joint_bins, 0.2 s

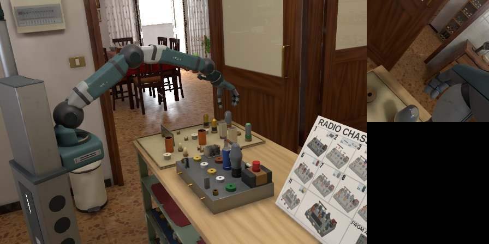R joints 17 50 61 32 0, 773 -204 957, 0 0 -100, 96 -29 0, 60, tips 15 9 124, 22 85 125, 4 85 126. Torso joints 582. Base. Camera -461 -1239 1422, 64 70 -32, 72 -69 -8

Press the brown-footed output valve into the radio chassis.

128 130 129 125 128 160 128 128 128 128 128 128 128 128 128 128 128 128 128
